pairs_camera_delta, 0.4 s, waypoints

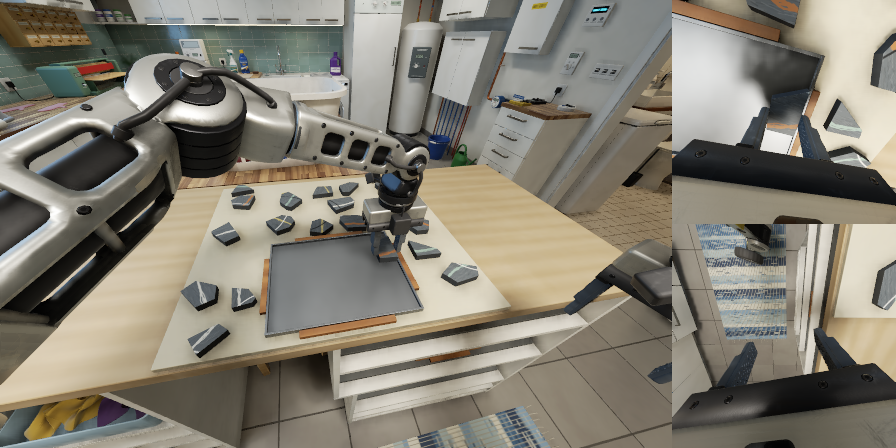R 364 146 291, 0 76 65, -40 -59 70, 80. L 111 52 497, 0 77 64, 98 -12 13, 41. Base. Head 6 40. Camera 412, 0 -77 -64

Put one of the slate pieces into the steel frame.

R: position x=+0 y=+0 z=+0 | L: position x=+2 y=+10 z=+9 rotation rx=+0.4 ry=+0.0 rz=+0.0 grip=-11 | base forward=+0 left=+0 turn_left=+0.0 | head pan=-0.1 tilt=-0.1
